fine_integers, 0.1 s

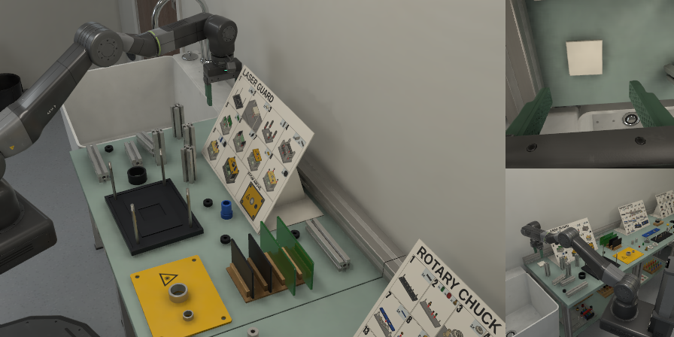R 797 -133 993, -1 0 -100, -93 36 1, 85. Base. Camera -377 -1413 1923, 59 58 -57, 70 -72 -1
79662,-13265,99313,17763,-25853,-78,8502,0,0,0

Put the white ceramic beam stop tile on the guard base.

79631,-13262,99129,17808,-25918,-73,8504,5,12,0
